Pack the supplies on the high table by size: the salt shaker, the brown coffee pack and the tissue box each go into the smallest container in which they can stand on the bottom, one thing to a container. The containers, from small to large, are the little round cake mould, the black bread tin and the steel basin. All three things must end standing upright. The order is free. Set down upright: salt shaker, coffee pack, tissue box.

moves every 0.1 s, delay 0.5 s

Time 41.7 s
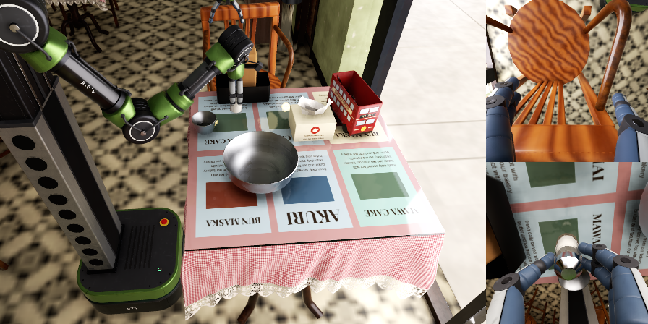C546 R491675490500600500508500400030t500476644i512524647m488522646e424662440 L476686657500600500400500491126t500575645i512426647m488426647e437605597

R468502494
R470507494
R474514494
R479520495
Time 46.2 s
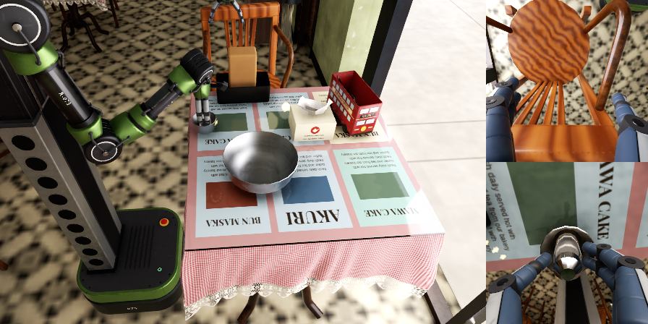C546 R465691486500600499508499400046t500468645i512531647m488531647e398671429 L476686657500600500400500491126t500575645i512426647m488426647e437605597

hold
R499494499
R499487498
R498479498
R498474498
R499472499
R499473499
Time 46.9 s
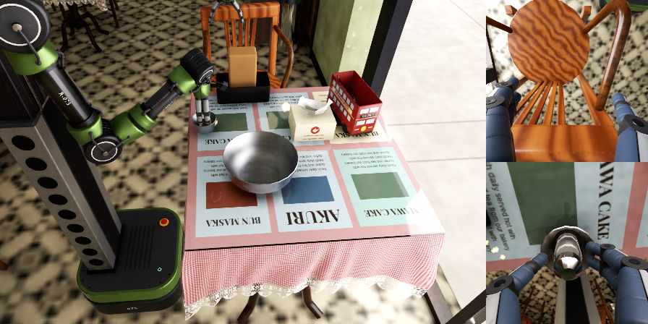C546 R465691486500600499508499400054t500463646i512535647m488535646e398671430 L476686657500600500400500491126t500575645i512426647m488426647e437605597

R499480499
hold
R499496499
hold
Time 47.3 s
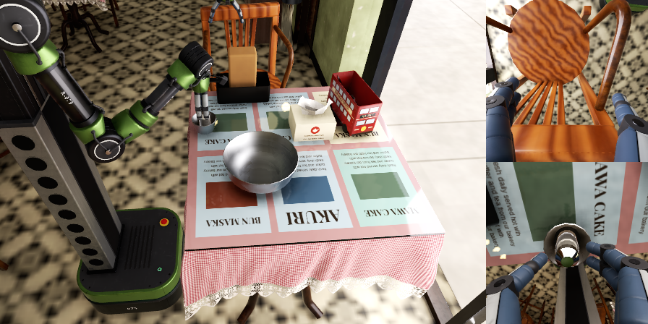C546 R465684486500600499509499400054t500464646i512535647m488535646e400671431 L476686657500600500400500491126t500575645i512426647m488426647e437605597

hold
R503495499t500496500i500504500m500504500
R508490498t500488500i500513500m500513500
R517485497t500480500i500521500m500520500
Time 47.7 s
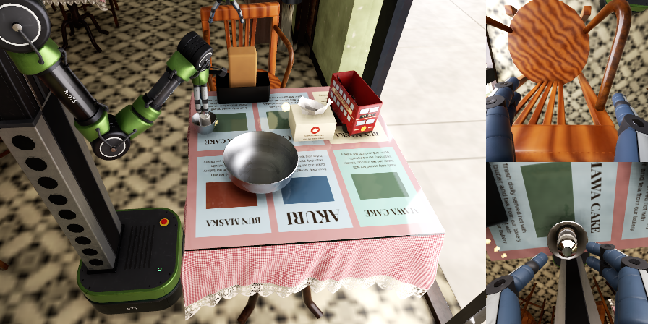C546 R465678486500600499508499400054t500464646i512535647m488535646e404670432 L476686657500600500400500491126t500575645i512426647m488426647e437605597

R526483497500501499500t500475500i500526500m500525500
R538481496t500474499i500526499m500524500
R548480496500500497500t500480499i500515500m500520499
R554481495500500497500i500511499
R557484495501500496500
